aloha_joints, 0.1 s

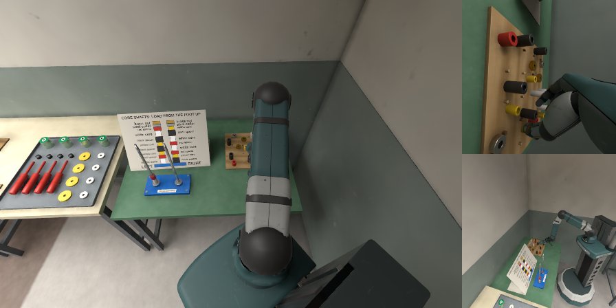R joints 41 62 111 -45 -54, 470 -384 793, -1 -64 -77, 100 -1 0, 23, tips 15 21 124, 15 73 125, 6 43 74. Torso joints 700. Base. Head -36 52. Camera 1 129 1645, 50 -36 -78, -58 -81 0
[0.720, 1.078, 1.942, -0.790, -0.951, 0.24, 0.015, 0.021, 0.124, 0.015, 0.073, 0.125, 0.006, 0.043, 0.074, 0.700, 0.000, 0.000, 0.000, -0.621, 0.902]

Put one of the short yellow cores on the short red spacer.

[0.724, 1.081, 1.939, -0.791, -0.955, 0.24, 0.015, 0.021, 0.124, 0.015, 0.074, 0.125, 0.006, 0.044, 0.074, 0.700, 0.000, 0.000, 0.000, -0.620, 0.902]
